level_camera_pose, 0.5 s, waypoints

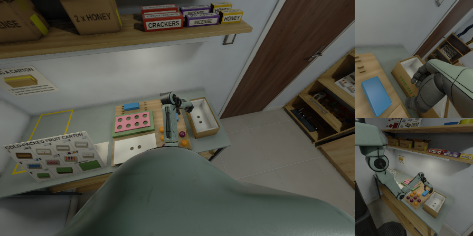R 40 711 521, 0 100 0, 80 0 59, 43, tips 19 25 149, 28 87 150, 5 87 150, -16 88 145. Base. Head -12 57. Camera 871, 0 84 54, 100 0 0
R510678380500600500580500559043t500500500i500500500m500500500r500500500 B500500500 E500500

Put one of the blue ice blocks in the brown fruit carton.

R493691394500600500598500522043t500499500 E499500
